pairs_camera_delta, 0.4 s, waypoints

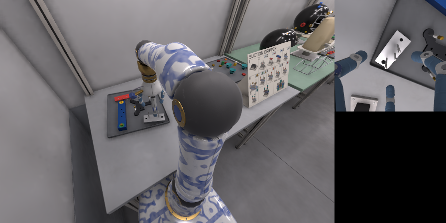R -68 -27 602, 1 68 73, -24 -71 67, 87, tips 0 -54 147, 44 25 147, -44 25 147. Base. Head -30 47. Camera 532, 0 -68 -73

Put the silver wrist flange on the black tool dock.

position x=-12 y=+0 z=+3 rotation rx=+0.0 ry=+3.7 rz=+4.5 grip=-16 thumb thumb_x=+0 thumb_y=+9 thumb_z=-1 index index_x=-11 index_y=-6 index_z=-1 middle middle_x=+11 middle_y=-6 middle_z=-1 | base forward=+0 left=+0 turn_left=+0.0
